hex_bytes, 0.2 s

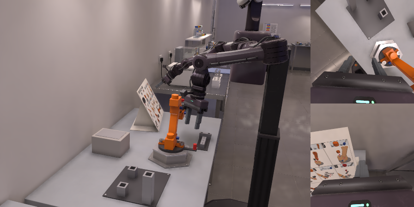R 34 524 2194, -73 67 13, 18 0 98, 0. L 184 461 1222, -12 99 -7, -53 0 85, 60. Base. Camera 1525, 1 29 96, 100 -4 0

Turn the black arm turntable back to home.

82C7FA8BD810810805FFF800800800800800800755800800800
